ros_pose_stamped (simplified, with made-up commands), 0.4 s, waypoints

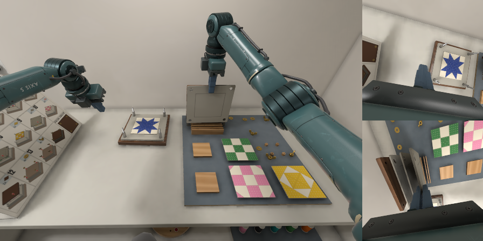R 628 -237 219, 4 -1 -100, -99 17 -4, 4. L 700 188 140, 39 -18 -90, -23 -97 9, 0. Base. Head -12 38. Camera 115 -17 493, 77 -16 -61, -20 -98 0
right_pose: {position: {x: 0.6279, y: -0.2372, z: 0.2191}, orientation: {x: -0.645, y: 0.764, z: -0.016, w: 0.010}}
right_gripper: {position: 0.0036}
left_pose: {position: {x: 0.6997, y: 0.1885, z: 0.1404}, orientation: {x: 0.970, y: -0.104, z: 0.209, w: 0.068}}
left_gripper: {position: 0.0000}
base: {forward: 0.0000, left: 0.0000, turn_left: 0.000}
head: {pan: -0.201, tilt: 0.660}

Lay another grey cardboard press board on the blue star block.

right_pose: {position: {x: 0.5342, y: -0.1681, z: 0.2402}, orientation: {x: -0.760, y: 0.631, z: -0.144, w: 0.056}}
right_gripper: {position: 0.0000}
left_pose: {position: {x: 0.6990, y: 0.1886, z: 0.1386}, orientation: {x: 0.970, y: -0.104, z: 0.209, w: 0.068}}
head: {pan: -0.200, tilt: 0.659}
